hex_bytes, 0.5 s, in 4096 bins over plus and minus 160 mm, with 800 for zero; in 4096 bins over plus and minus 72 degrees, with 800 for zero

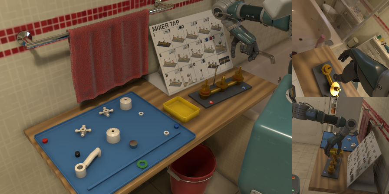R 408 545 1084, 0 100 0, 93 0 -36, 52, tips 15 13 125, 24 80 125, 6 80 125, -10 40 66, -21 39 60. Base. Camera 698, 0 57 82, 100 -1 0

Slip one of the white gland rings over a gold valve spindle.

7A17CC7DC7FE7FD5BD747800800800800800800800800800800800800800800800800800800
